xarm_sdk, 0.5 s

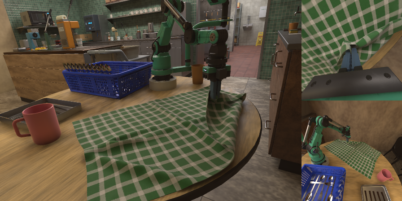R 381 68 71, 0 0 -100, -3 100 0, 2. Camera 868 -243 278, -91 18 -36, 22 97 -8
arm.set_servo_cartesian([381.2, 67.7, 70.6, -179.8, -0.2, -178.5])
arm.set_gripper_position(22)

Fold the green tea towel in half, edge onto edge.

arm.set_servo_cartesian([407.3, 98.2, 126.4, -179.8, 0.2, -160.8])
arm.set_gripper_position(0)
